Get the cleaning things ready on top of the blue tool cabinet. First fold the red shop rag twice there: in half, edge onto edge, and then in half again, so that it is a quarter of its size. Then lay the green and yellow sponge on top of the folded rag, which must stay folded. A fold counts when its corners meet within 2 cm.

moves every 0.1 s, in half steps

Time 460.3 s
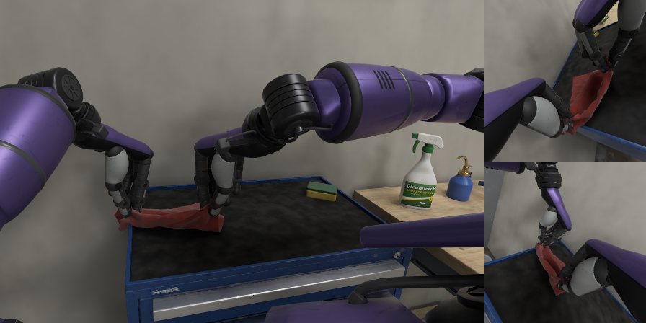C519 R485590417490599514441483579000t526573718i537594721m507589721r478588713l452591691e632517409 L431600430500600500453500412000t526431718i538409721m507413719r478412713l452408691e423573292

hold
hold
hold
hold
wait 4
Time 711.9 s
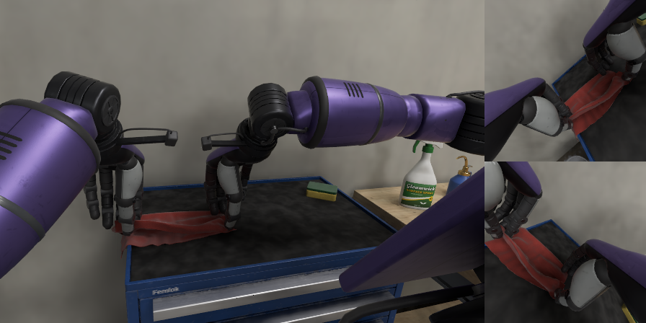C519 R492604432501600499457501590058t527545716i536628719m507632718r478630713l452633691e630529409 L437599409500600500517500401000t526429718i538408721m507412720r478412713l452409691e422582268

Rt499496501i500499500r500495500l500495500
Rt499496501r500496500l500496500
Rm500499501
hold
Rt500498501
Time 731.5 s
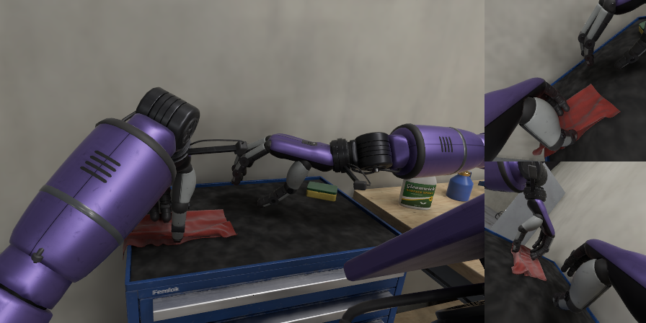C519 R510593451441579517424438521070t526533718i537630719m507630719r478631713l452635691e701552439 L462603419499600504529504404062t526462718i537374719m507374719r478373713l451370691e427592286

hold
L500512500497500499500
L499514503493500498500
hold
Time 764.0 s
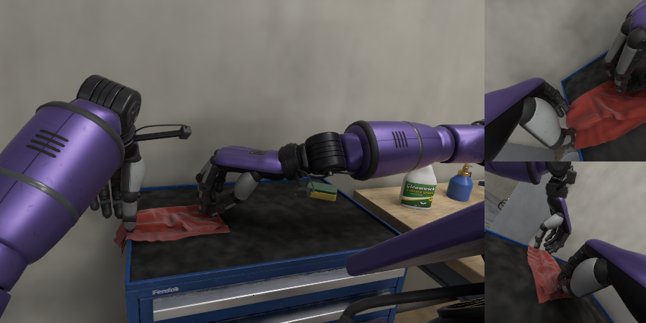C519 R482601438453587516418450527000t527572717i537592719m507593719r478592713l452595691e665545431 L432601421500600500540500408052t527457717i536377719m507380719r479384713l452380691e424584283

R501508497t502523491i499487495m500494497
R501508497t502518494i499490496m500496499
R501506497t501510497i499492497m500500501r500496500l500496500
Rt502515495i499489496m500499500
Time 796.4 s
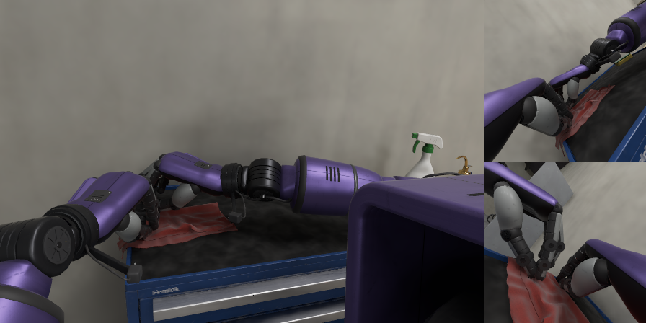C519 R438604439434573517429432518000t524579715i537593720m507592718r478588713l452591691e631575406 L446604412509577563489563423000t525423716i537408720m507410718r478412713l452408691e445616230

hold
hold
R501490496 L501488497t504482493i498515494r500499500
R504474499 L501476497t503493496i499505497m500497499r500494501l500494500
R517458500t505519493 L501468496t501510500i499493499m500493500r500485501l497486500
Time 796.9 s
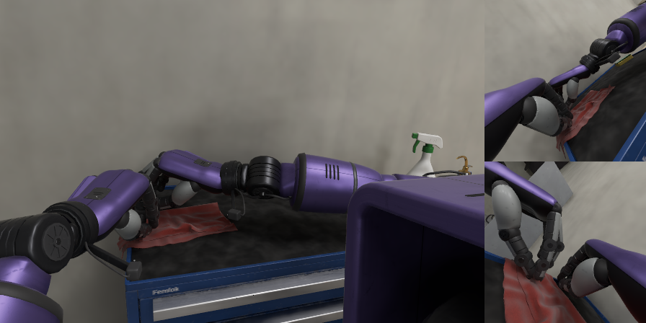C519 R438603440434573517429432518000t524578715i537593720m507592718r478588713l452591691e631574407 L446602412509578562489563423000t525424716i537408720m507411718r478411713l452408691e444615230

R539452501e528460535 L505468492t502516502i499494498m500483503r500484500l500487500
R568460505499500496500e557452556 L514474486504496501500t501518502i500487500m500487501l500490500
R591476503497500491500t504516494i499486494m500496498r500504500l500504500e573448567 L524484483506490500500t500512502m500490501r500493500l502492500
R603488501496500489500t503509497i499491496m500498499e584448567 L537490480510486498500
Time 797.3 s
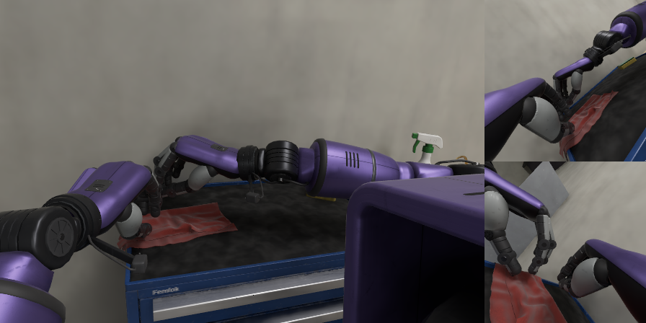C519 R451592443436574519429433520000t524578715i537593720m507592718r478589713l452592691e644570417 L448597410507576565491565424020t526442717i537395719m507394719r478394713l451392691e445616228

R604500492495498485500t502501499i500495498m500500501e581446560 L548488480513484500500r500498500
R602506488494498483500t502496501i500498500m500501501e577444553 L557490486511482500500
R600506483493498481500t501496501e575438547 L563492492511482500500
R600506472494498479500e570438540 L570494498511484502500
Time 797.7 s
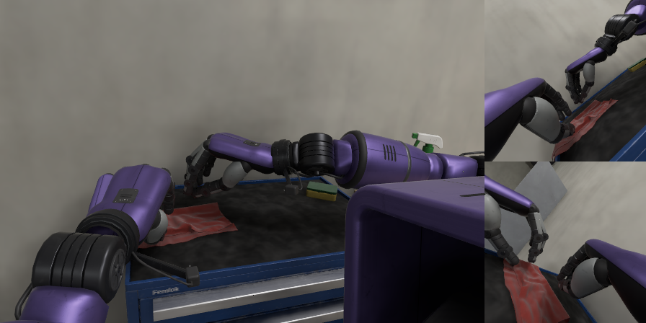C519 R474591443440578519426437524000t524574716i538593720m507593719r478592713l452595691e664567428 L458595408498570571503571430024t526443718i537393719m507393719r478392713l452388691e461633229

R594508461494500477500t501499500i500499499 L568494501511486502500
R577508455494500479500 L559496504507490502500
R560510459495498481500 L548498504504494501500
R540510469495498485500 L534498505503498501500
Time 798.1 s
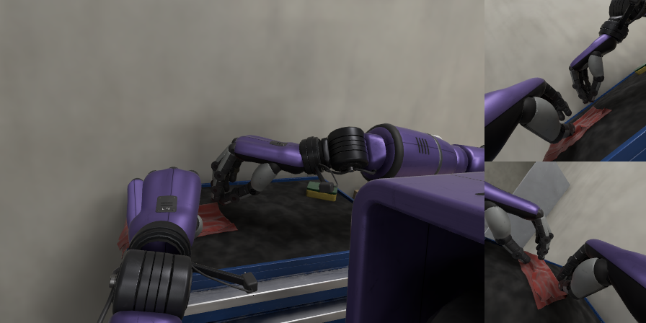C519 R492592435448583518421445527000t524573716i538593720m507593719r478592713l452595691e676562433 L470593409488565575509576436024t526443718i537393719m507393719r478392713l452388691e479649237

R528508477495498487500i499498500 L524500502502500499500
R515504484 L513498502
Rt502509498i499494498m500498499
Rt502504499i500497499m500499499
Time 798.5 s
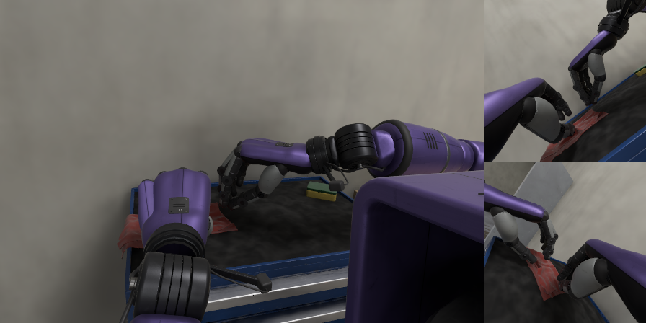C519 R495593432452586517419449528000t524574716i537592720m507593719r478592713l452595691e678559434 L473593409488564576509577437024t526443718i537393719m507393719r478392713l452388691e482651239

Rt502500500i500499500m501500500
L501498497500500500500
hold
R489498500i500499499 L494498496500502500500t500493500i500504500m500505500r500505500l500506500
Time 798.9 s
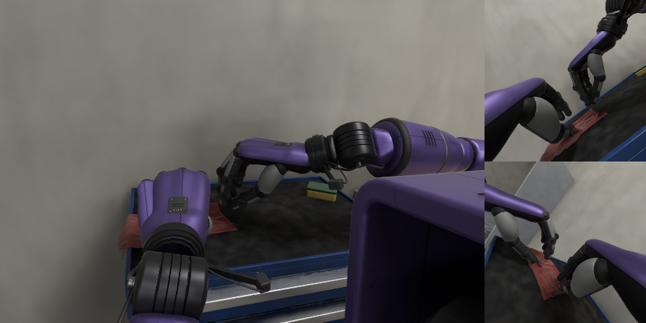C519 R495594432453587516418450527000t525573716i538592720m508593719r478592713l452595691e678558434 L473594409488564576509577436024t526443718i537393719m507393719r478392713l452388691e482651239

R467498508501498504500t501501500 L481498494497504499500
R441496513503498508500 L465502491496508499500t500493500i500505500m500506500r500506500l500506500
R423498515504498511500 L452504492493512498500t500494500i500505500m500506500r500506500l500506500
R413496513505498513500 L447504494493514498500t500495500i500505500m500506500r500506500l500506500
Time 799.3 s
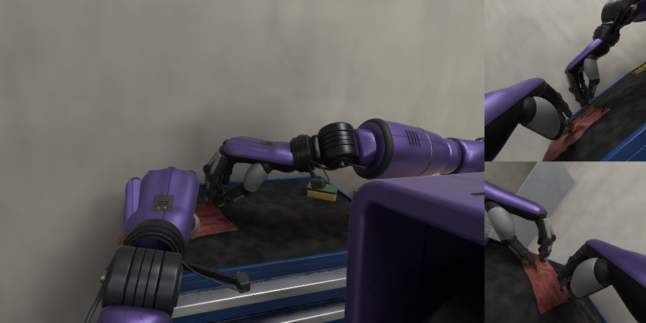C519 R484594435450585516419447525000t525573716i538592720m508593719r478592713l452595691e669558432 L467594409493567574506574433010t526435718i537399719m507399720r478399713l452396691e470642233

R409496508505498515500e430510470 L445502495493514498500t500495500i500505500m500506500r500506500l500506500
R409498501506498517500i499498500e426514465 L447506496491514499500t500495500i500505500m500506500r500506500l500506500
R409500497507498519500 L451504499491512499500t500495500i500505500m500505500r500505500
R409506491504500518500 L454504502492512501500i500505500
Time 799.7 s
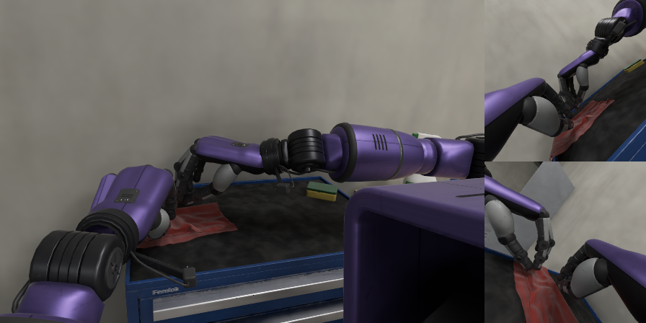C519 R466594437444581516421442521000t525573716i537593720m508593719r478592713l452595691e653556425 L458595408501571570498570429000t526430718i537404720m507406720r478406713l452403691e453624226

R410510488504500518500i500498499 L457508505492512501500t500496498i500502499m500502499
R420514485506500517500 L463506505492510501500t500492497i500504498m500503498
R439518484506502517500m499500500 L472506504492508501500t501490497i499505498
R460520485 L480502503494504502500t500495499i499504499m500501500
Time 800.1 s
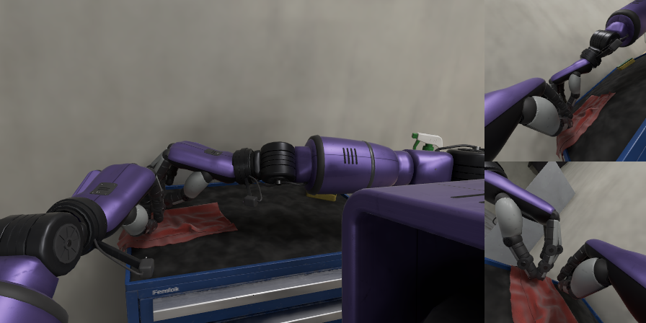C519 R445597434437576516426435518000t524573716i537592720m507593719r478592713l452595691e639562415 L450598410509577564490564424000t526426717i537406719m507410718r478408713l452404691e442610226

R478524491 L486500503498502501500t500498500i500503500
R488522491t502502500 L492504501500500500500
R497522491 L494514502t500498499i500502499m501500500
R500516489 L499520503t500499499m500499500
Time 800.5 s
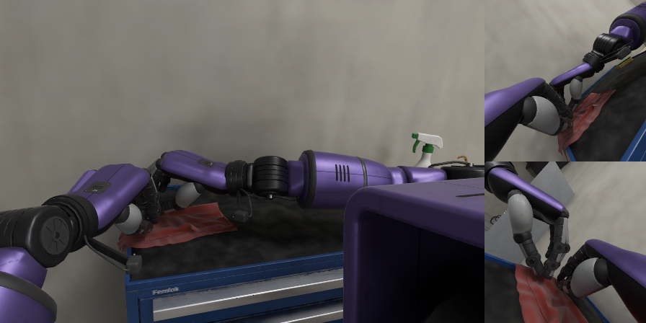C519 R442602433435574517428433518000t525573717i537592720m507593719r478592713l452595691e635571411 L447599411509578562489563423000t526427718i537407720m507410719r478408713l452404691e440609227

R504516492t502505498i499495498m500499499r500496500l500496500 L500518500
R502514493t503514495i499490496m501497498 L499514498t501497499i500502499m499500500
R502512495t504522492i498485494m501495497 L501512497500500500500t501496499m500502500r500504500l500504500
L501508497t501488497i499506498m501504499
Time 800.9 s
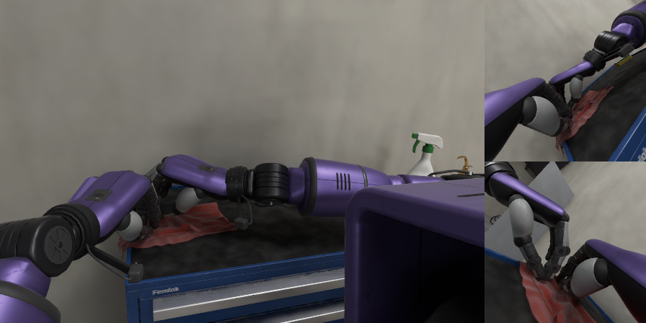C519 R442604432434573518429432518000t525577715i537593720m507592718r478588713l452592691e636575410 L447603412509577563489563423000t526426717i537406719m506410719r478409713l452405691e442610226

Rm500495498 Lt502480493i499512496m501506497
R499506498 Lt503477492i499514495m501506497
hold
Lt503479492
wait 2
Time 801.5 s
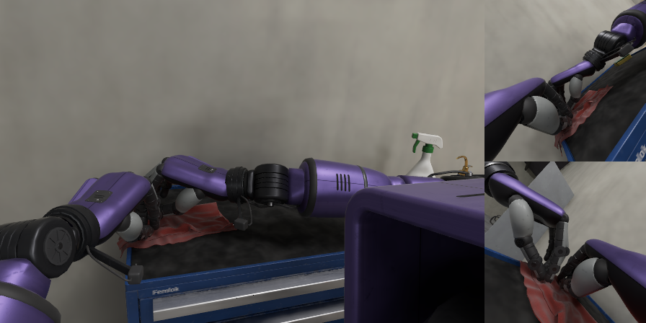C519 R442604432434573518429432518000t524578715i537593720m507592718r478588713l452591691e636575410 L447604411509578562489563423000t526422717i538406720m507411719r478412713l452408691e442610226

L502500495
L503500490
L504500488
L503500486
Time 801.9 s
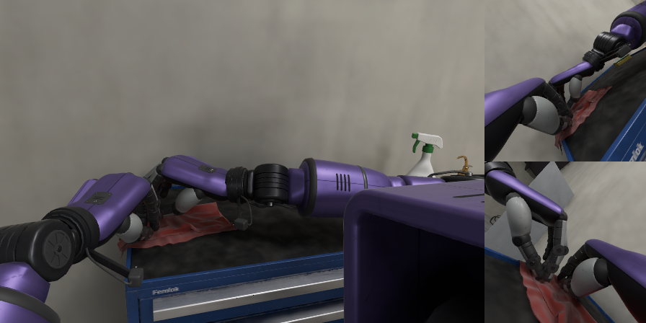C519 R442604432434573518429432518000t524578715i537593720m507592718r478588713l452591691e636575410 L447604410509577563489563423000t526422717i538406720m507411719r478412713l452408691e443611225

L506500487
L506500487
L504500488
L504500488
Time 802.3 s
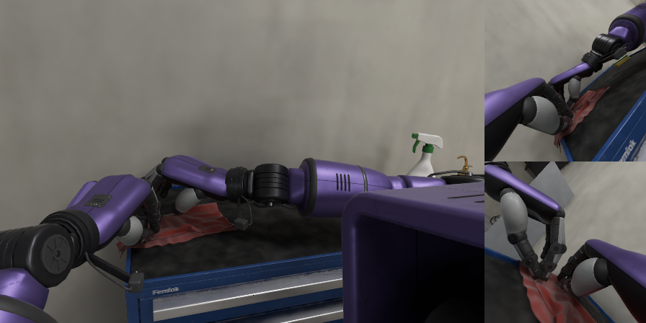C519 R442604432434573518429432518000t524578715i537593720m507592718r478588713l452591691e636575410 L448604408509577563489563424000t526422717i538406720m507411719r478412713l452408691e444612223

hold
hold
L501500497
hold
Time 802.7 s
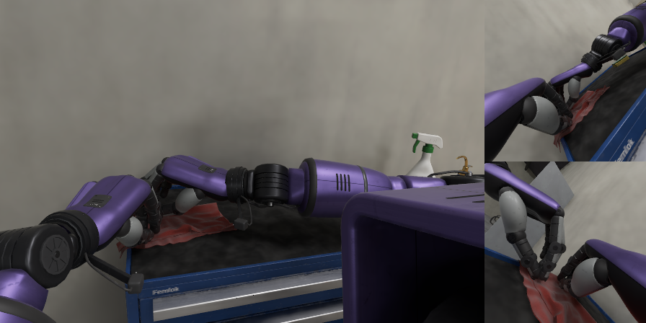C519 R442604432434573518429432518000t524578715i537593720m507592718r478588713l452591691e636575410 L448604407509578563489563423000t526422716i538405720m507410719r478412713l452408691e445612223

hold
L501488497t503481492i498513495m500505497r500499500l500499500
L497474499t502496497i499501499m500495500r500490501l499491501
L483460494504506499500t502512500i500490500m499476504r500480500l500486500
L464458488506512500500t500531502i500483500m500481501r500472501l499475500e481492530
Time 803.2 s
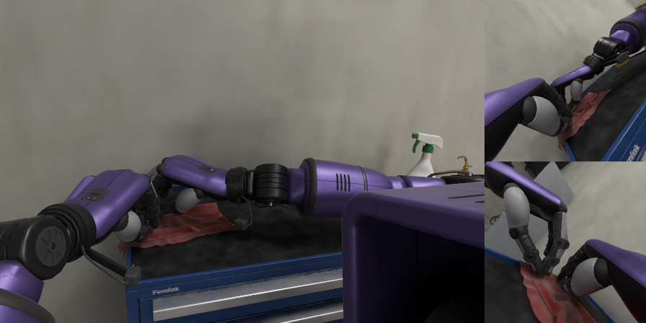C519 R442604432434573518429432518000t524578715i537593720m507592718r478588713l452591691e636575410 L447599407510577563487564424000t526424715i537403719m507403719r478402713l451400692e443611223

L441468483508516497500t500527502m500487498r500482499l501484499e501530555
L429480481509520495500t499519501i500486500m500491498r500490499l501488499e505544573
L418490485511526494500l501494500
R501506497 L407498489511528494500r500498500l500495500
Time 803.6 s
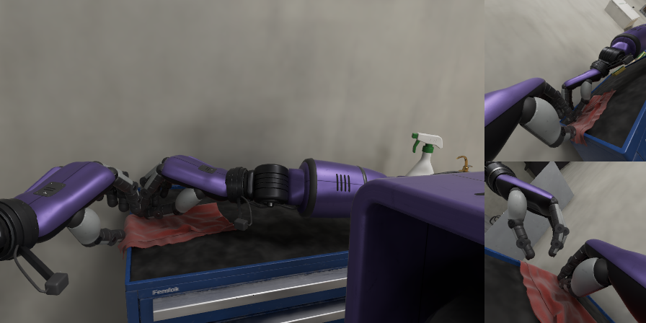C519 R442604432434573518429432518000t524578715i537593720m507592718r478588713l452591691e636576410 L434594403521572566477569432041t526452718i537384719m507385719r478383712l452381691e446619233

L407502496509528495500
L420510504506528494500e450458591
L436516513502526495500e442438581
L449526517499520498500e453446581
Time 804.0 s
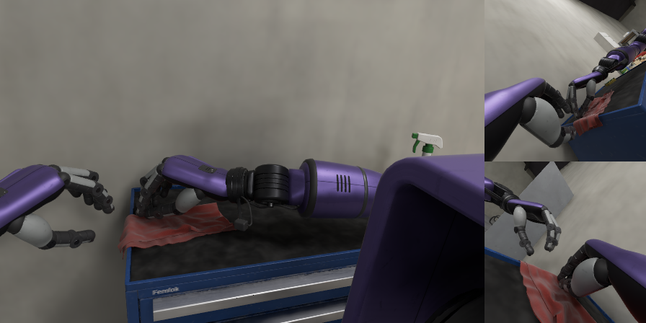C519 R442604433434573518429432518000t524578715i537593720m507592718r478588713l452591691e636576410 L418596404541565565465576446044t527453718i537383719m507383719r478382713l452379691e438615251

L462532518498514501500e469466579
L478528516498508501500e482480568
L490520512499504503500e489486553
L496510506
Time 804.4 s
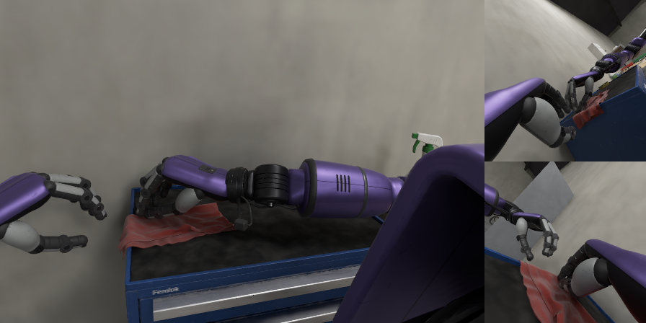C519 R442604433434573518429432518000t524578715i537593720m507592718r478588713l452591691e636576410 L413602407549563560460578451044t527453718i537383719m507383719r478382713l452379691e435610264

L500502500497496503500
hold
hold
hold
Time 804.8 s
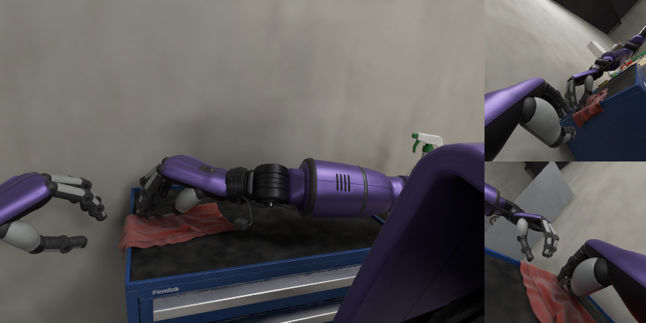C519 R442604433434573518429432518000t524578715i537593720m507592718r478588713l452591691e636575410 L412603408547564560460576450044t527453718i537383719m507383719r478382713l452379691e434610263

hold
L500498500
hold
hold
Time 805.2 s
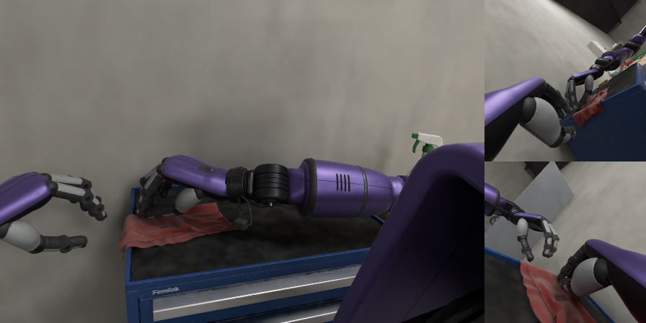C519 R442604433434573518429432518000t524578715i537593720m507592718r478588713l452591691e636575410 L412603408547564560460576450044t527453718i537383719m507383719r478382713l452379691e434610263

hold
L506488494498494501500t500494500i500505500m500505500r500505500l500505500
L514478493496488501500
L526468489495484504500i500505500m500505500r500505500l500505500
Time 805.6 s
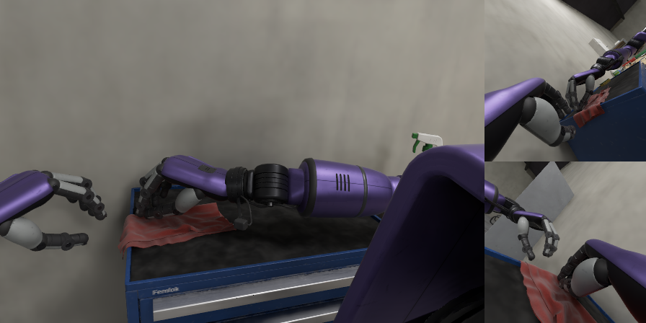C519 R442604433434573518429432518000t524579715i537593720m507592718r478588713l452591691e636575410 L413601408544566561462575446036t527449718i537387719m507387719r478386713l452382691e435610259

L531464486496482506500t500496500i500505500m500505500r500505500l500505500
L534468488495480504500t500496500i500505500m500505500r500505500l500505500e503496450
L536476487497480503500i500505500m500505500r500505500l500505500e506496451
L536488489497480503500t500496500i500505500m500505500r500505500l500505500
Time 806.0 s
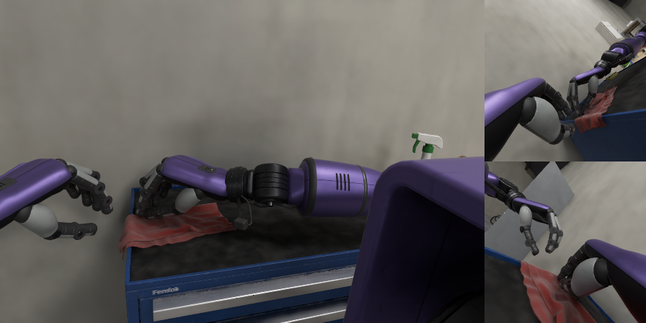C519 R442604433434573518429432518000t524579715i537593720m507592718r478588713l452591691e636575410 L419595406531571563468570436025t527444718i537392719m507393719r478392713l452388691e436608243

L537494491496482501500t499496500i500505500m500505500r500505500l500505500
L540498494496482499500t499496500i500505500m500505500r500505500l500505500
L543500495496482501500t500496500i500505500m500505500r500505500l500505500
L545500496496482501500t500496500i500505500m500505500r500505500l500505500
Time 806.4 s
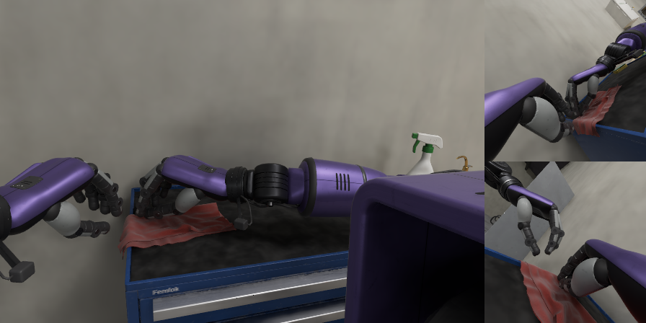C519 R442604433434573518429432518000t524579715i537593720m507592718r478588713l452591691e636575410 L427594405520575563478566428014t526439718i537399720m507399719r478398713l452395691e438606230

L545498496496484501500t500496500i500506500m500505500r500505500l500505500e490466472
L542500498496486501500t500496500i500506500m500505500r500505500l500505500
R501504497 L535500498496490501500t500496500i500506500m500505500r500505500l500505500
R501496497 L527500499498494501500t500496500i500505500m500505500r500505500l500505500
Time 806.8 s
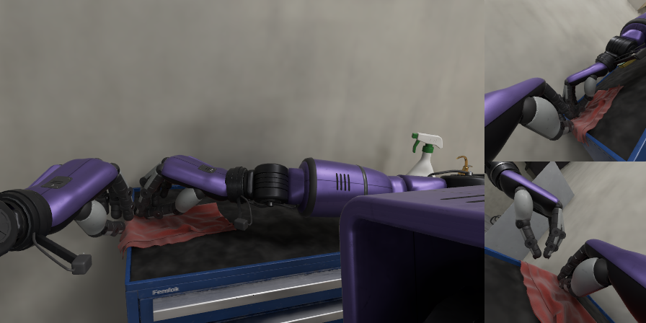C519 R442604433434573518429432518000t524579715i537593720m507592718r478588713l452591691e636575410 L434595405510577562488563423003t527434718i537406720m507405719r478404713l452401691e438600221

R501486497 L521500499501498502500t500495500
R501474497 L517512500t500495500
R497468499 L517522500500502500500t500498500e486486514
R492476507501498502500 L511526500t500495498i499504498m500502499
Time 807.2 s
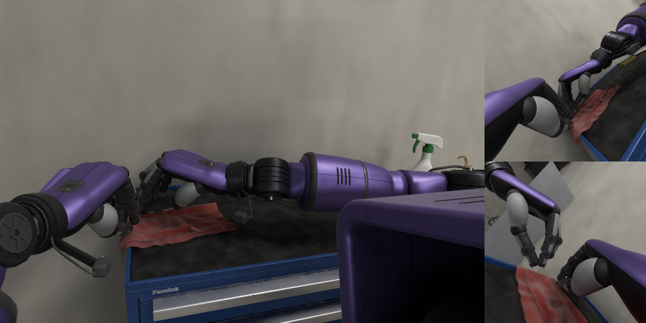C519 R442600433434573518429432518000t524578715i537593720m507592718r478588713l452591691e635571411 L438597406508578562489563423000t527430718i537408720m507409719r478408713l452404691e438600220

R487490516501498504500 L504520499t501487495i499508497m500504498
R485498518 L499512498t502478492i498514495m501507497r500504500l500504500
R488504513t504512496i499488496m500497499r500504500l500504500 L501508497t502478492i499515495m501506498
R496506499t503505498i500492497m500499499 L503504497
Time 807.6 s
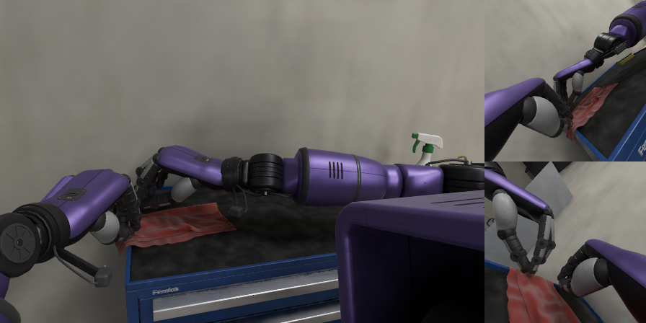C519 R438599437433572517430431517000t524578715i537593720m507592718r478589713l452592691e632568409 L438601406509578562488563423000t526426716i537409720m507413718r478411713l452407691e439601219

R503508490t502498500i500496499m500501500 Lm500504498
R506510487t501496500i500498499
R504510488m500501501
R503510486
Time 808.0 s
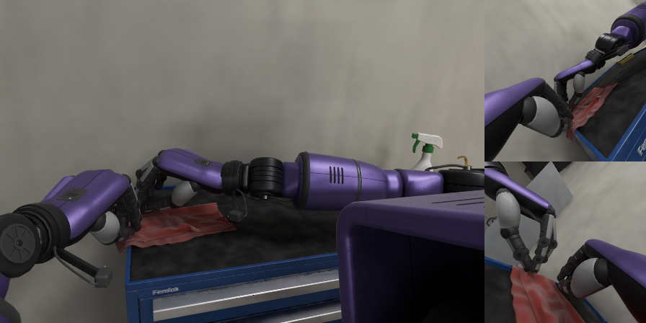C519 R438601435433572518430431517000t524574716i538592720m507593719r478592713l452595691e633572408 L438601406509578562488563423000t526426716i538409720m507413718r478412713l452408691e439601219

R505508483
R505510483i500498500r500496500l500496500
R505512483t503509498i499493498m500498499
R503512486t504518495i498488496m501495498
